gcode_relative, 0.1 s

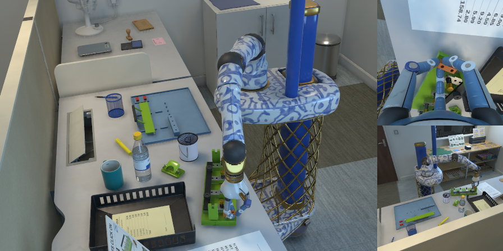R 313 559 58, 1 2 -100, 94 -35 0, 10, tips 0 -10 146, 12 7 146, -13 8 145. Base. Camera 635 1588 1106, -15 -83 -54, -97 22 -6

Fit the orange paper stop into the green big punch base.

G91 G1 X-0.4 Y-0.5 Z-1.0 A0.1 B-0.2 C0.2 S0.0
